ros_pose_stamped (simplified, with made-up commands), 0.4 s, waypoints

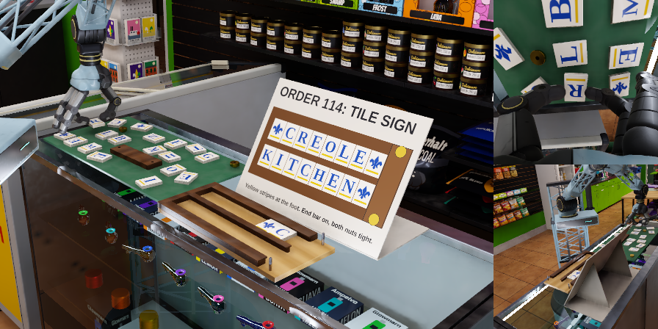R 214 554 42, -1 -2 -100, -76 -65 2, 32, tips 0 -29 158, 30 111 168, 0 26 160, -30 107 170. Camera 817 -1238 678, -7 92 -39, 100 8 1
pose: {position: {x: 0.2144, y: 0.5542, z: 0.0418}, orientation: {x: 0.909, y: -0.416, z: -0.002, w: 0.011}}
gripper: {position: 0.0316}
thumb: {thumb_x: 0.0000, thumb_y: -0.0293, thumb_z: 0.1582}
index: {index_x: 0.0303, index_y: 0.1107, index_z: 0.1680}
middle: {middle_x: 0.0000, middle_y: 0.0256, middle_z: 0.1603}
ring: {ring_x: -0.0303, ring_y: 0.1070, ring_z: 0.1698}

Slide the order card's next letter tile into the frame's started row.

pose: {position: {x: 0.2677, y: 0.5005, z: 0.0745}, orientation: {x: 0.884, y: -0.468, z: -0.003, w: 0.016}}
gripper: {position: 0.0170}
thumb: {thumb_x: 0.0000, thumb_y: -0.0254, thumb_z: 0.1569}
index: {index_x: 0.0303, index_y: 0.1037, index_z: 0.1720}
middle: {middle_x: 0.0000, middle_y: 0.0197, middle_z: 0.1582}
ring: {ring_x: -0.0303, ring_y: 0.0990, ring_z: 0.1748}
